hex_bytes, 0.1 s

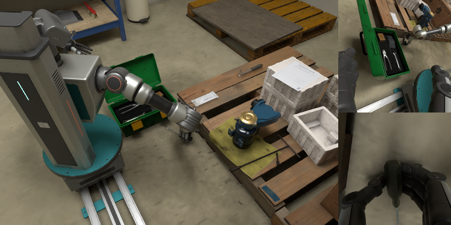R 60 1374 1082, 5 100 -4, -60 0 -80, 21, tips 0 -21 145, 23 17 147, 0 18 147, -23 18 147. L -556 911 1391, 85 51 -15, 10 -43 -90, 126, tips 0 76 145, 23 -74 147, 0 -74 147, -23 -74 147. Base. Camera 1399, -3 72 69, 100 4 0

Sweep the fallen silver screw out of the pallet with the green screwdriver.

8128217FA7F480D786F39800800800800800800800800800800800800800800800800800800000800800800800800800800800800800800800800800800
